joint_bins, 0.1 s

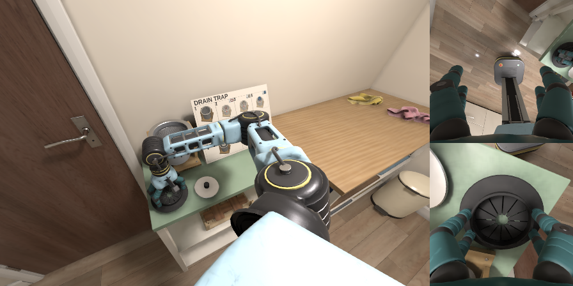R joints 65 60 -79 114 -105 85 155, 425 -233 33, 0 0 -100, 20 98 0, 87, tips 19 -51 131, 19 52 131, -19 53 131, -19 -51 131. L joints 106 30 -74 88 -76 114 -27, 462 115 331, 0 0 -100, 0 -100 0, 112, tips 19 66 131, 19 -66 131, -19 -66 131, -19 66 131. Torso joints 680. Base. Head -56 41. Camera 102 -70 567, 42 -62 -66, -82 -57 0

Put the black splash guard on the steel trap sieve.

132 129 131 130 133 133 128 164 128 128 128 128 128 128 128 128 128 128 128 128 128 128 128 128 128 128 128 255 128 128 128 128 128 128 128 128 128 128 128 128 128 128 128 128 128 128
